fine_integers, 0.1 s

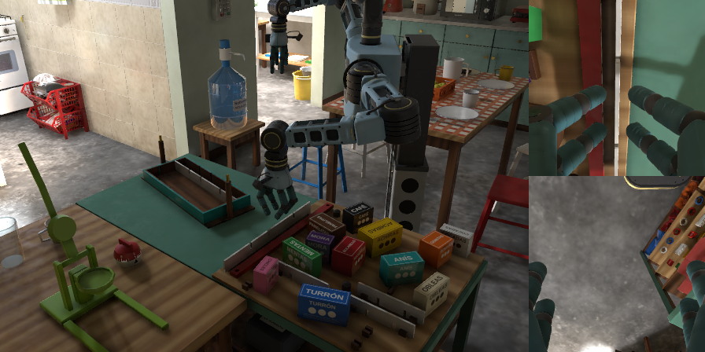R 385 -260 305, 0 0 -100, 0 100 0, 112, tips 19 -66 131, 19 66 131, -19 66 131, -19 -66 131. L 291 481 92, 0 0 -100, 87 -50 0, 17, tips 19 17 131, 19 -17 130, -19 -17 130, -19 16 130. Base. Camera 122 1623 779, 16 -88 -45, -99 -16 -2
38451,-26023,30482,5,-31400,-11,11170,1858,-6586,13115,1857,6571,13121,-1857,6571,13121,-1857,-6571,13121,29119,48125,9200,27154,15764,15,1714,1857,1678,13059,1857,-1656,13046,-1857,-1660,13047,-1857,1640,13047,0,0,0

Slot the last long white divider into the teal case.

38483,-26006,30470,4,-31406,-17,11170,1858,-6583,13117,1857,6567,13123,-1857,6567,13123,-1857,-6567,13123,29170,48278,6168,27155,15765,31,1252,1857,1432,13014,1857,-1212,12931,-1857,-1216,12933,-1857,1196,12932,7,-12,-2
